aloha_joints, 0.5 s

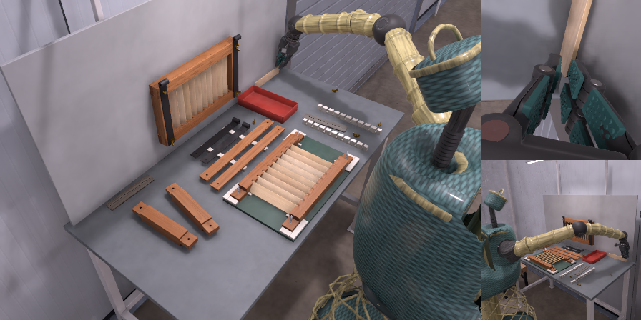R joints 115 39 25 53 -40 -51 83, 982 -616 55, 31 0 -95, 95 -3 31, 12. Torso joints 597. Base. Camera -73 884 1127, 48 -54 -69, -75 -66 0
[2.004, 0.678, 0.443, 0.923, -0.697, -0.884, 1.454, 0.11, 0.597, 0.000, 0.000, 0.000]

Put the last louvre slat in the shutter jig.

[2.002, 0.664, 0.440, 0.914, -0.692, -0.903, 1.460, 0.11, 0.597, 0.000, 0.000, 0.000]
